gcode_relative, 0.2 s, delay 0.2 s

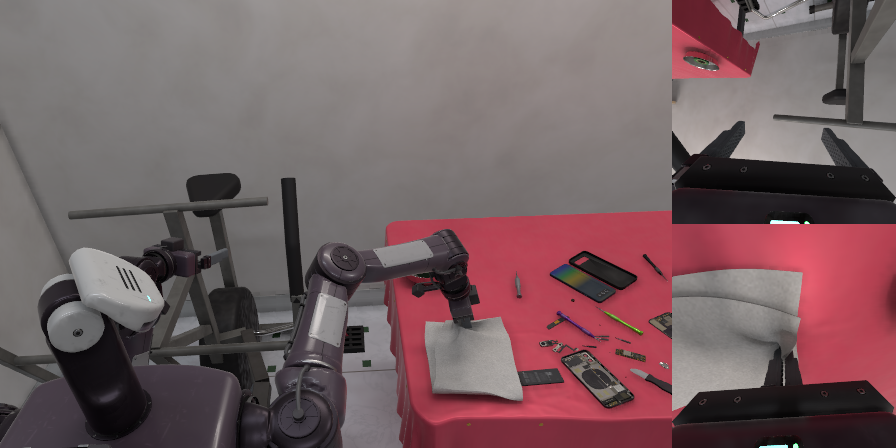R 583 -567 29, 13 -27 -95, 99 -3 15, 3. L 575 40 303, 87 -32 -37, 34 94 0, 110. Camera -370 -326 940, 85 5 -53, 1 -100 -9

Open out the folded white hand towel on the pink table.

T1 G91 G1 X-0.7 Y0.2 Z-0.2 A0.0 B0.0 C0.0 S28.0
